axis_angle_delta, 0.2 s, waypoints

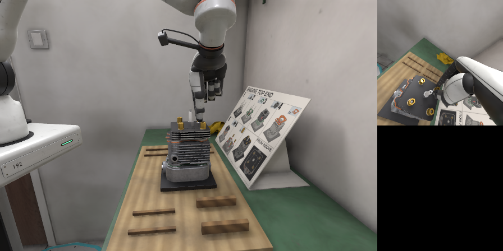R 608 188 1008, 1 0 -100, -21 98 0, 2, tips 22 49 176, 23 82 177, 9 64 89, -14 61 79, -31 60 72. Base. Camera 686 -410 1144, -18 94 -28, 98 18 -1

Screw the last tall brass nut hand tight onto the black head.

position: 0.0 0.0 -0.1; rotation: -0.02 0.01 1.00 23.5; gripper: 0.3; thumb: -0.1 -0.1 -0.1; index: -0.1 0.2 0.0; middle: 0.0 -0.1 0.0; ring: 0.0 0.0 0.0; little: 0.1 0.0 0.0
base: 0.0 0.1 0.0
